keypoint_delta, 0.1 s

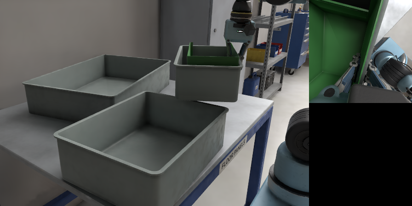R 262 231 911, -3 100 3, 99 3 -15, 8. Camera 448, 0 36 93, 100 0 0

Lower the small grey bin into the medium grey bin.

R477496460502500496486500496
